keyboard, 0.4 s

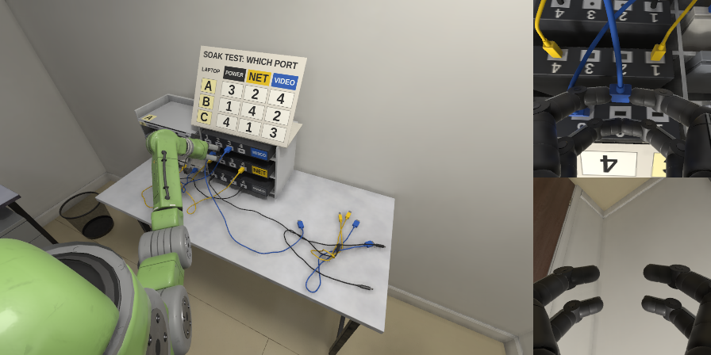R 587 443 160, 53 79 31, -50 0 87, 40, tips 18 -28 131, 18 28 130, -18 28 131, -18 -28 131. L -210 519 743, 35 60 72, -90 0 43, 15, tips 18 13 130, 18 -17 131, -18 -5 132, -18 5 132. Base. Head 25 41. Camera 1544, 0 66 75, 100 0 0

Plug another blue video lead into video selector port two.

R> x1 L> d8 r8 w16 i2 e1 l2 x15
